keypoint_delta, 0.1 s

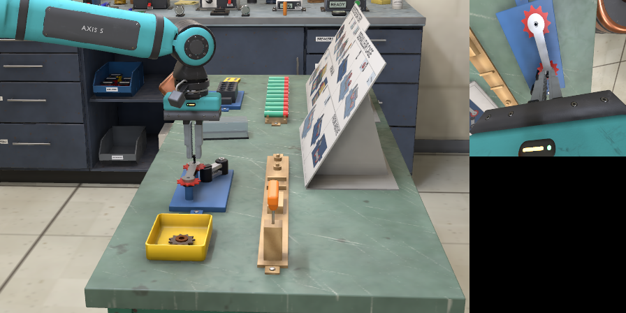R -89 475 1402, 0 100 0, -100 0 7, 7. Camera 556, 0 33 94, 100 1 0

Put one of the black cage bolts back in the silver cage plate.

R499501500494501500507501499
